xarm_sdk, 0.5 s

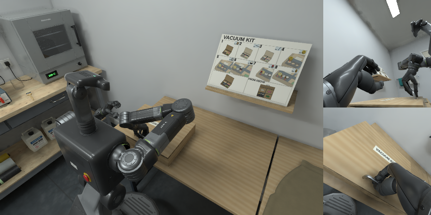R 303 23 103, -10 0 -99, 99 1 -10, 0, tips 13 43 123, 22 50 125, 5 50 123, -13 47 122, -28 55 109. L 366 286 158, 1 -100 0, -31 -1 -95, 31, tips 15 -24 124, 21 -70 125, 4 -69 125, -12 -70 121, -27 -73 109. Base. Camera -216 -576 903, 63 49 -60, 58 -81 -6
right.set_servo_cartesian([303.1, 22.7, 102.7, -174.1, 0.1, 90.5])
right.set_gripper_position(0)
right.move_thumb(13.2, 43.0, 122.7)
right.move_index(21.6, 49.9, 125.0)
right.move_middle(4.8, 50.3, 123.2)
right.move_ring(-12.6, 47.0, 121.7)
right.move_little(-27.7, 55.1, 109.3)
left.set_servo_cartesian([366.2, 286.2, 158.3, -89.8, -18.1, -179.7])
left.set_gripper_position(274)
left.move_thumb(15.5, -23.8, 124.2)
left.move_index(20.9, -69.9, 125.0)
left.move_middle(4.2, -69.5, 125.4)
left.move_ring(-12.1, -70.3, 121.4)
left.move_little(-27.4, -72.8, 109.0)
base.move(0.0, 0.0, 0.0)

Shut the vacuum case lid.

right.set_servo_cartesian([303.6, 22.9, 99.7, -174.1, 0.2, 90.0])
right.move_thumb(16.9, 68.2, 110.6)
right.move_index(20.6, 43.9, 122.7)
right.move_middle(4.9, 46.8, 121.7)
right.move_ring(-12.1, 45.9, 120.7)
right.move_little(-24.7, 48.7, 106.6)
left.set_servo_cartesian([366.5, 286.1, 158.2, -89.8, -18.1, -179.7])
left.move_thumb(15.4, -23.9, 124.2)
left.move_index(20.9, -70.0, 124.9)
left.move_middle(4.2, -69.2, 125.6)
left.move_ring(-12.0, -69.8, 121.2)
left.move_little(-27.4, -72.0, 109.3)
base.move(0.0, -0.2, 0.0)
